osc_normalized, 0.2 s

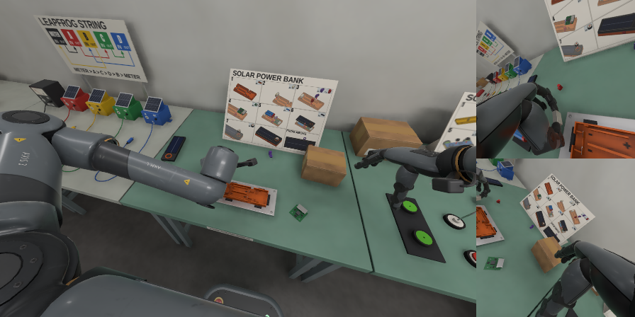R 436 -270 183, 0 0 -100, 94 34 0, 96, tips 17 -13 122, 29 106 123, 6 107 125, -18 107 121. L 459 162 47, 0 0 -100, -79 -62 0, 9, tips 17 -28 107, 25 -63 109, 6 -45 64, -13 -42 57. Base. Camera 128 17 534, 66 14 -74, 21 -98 0

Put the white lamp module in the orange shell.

[0.000, 0.000, 0.000, 0.000, 0.000, 0.000, -1.00, 0.000, 0.000, 0.000, 0.000, 0.000, 0.000, 0.000, 0.000, 0.000, 0.000, 0.000, 0.000, -0.039, -0.049, -0.005, -0.010, -0.004, -0.183, 1.00, 0.000, 0.000, 0.000, 0.000, 0.000, 0.000, 0.000, 0.000, 0.000, 0.000, 0.000, 0.000, 0.000, 0.000, 0.000]
